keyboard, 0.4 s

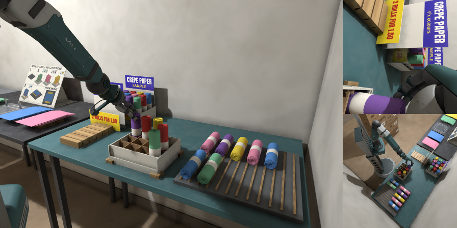R -153 298 847, 62 76 19, -28 -1 96, 33, tips 16 22 124, 21 70 125, 4 71 125. Base. Camera 432, 0 32 95, 100 0 0

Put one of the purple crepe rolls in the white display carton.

> d1 f3 w1 x15
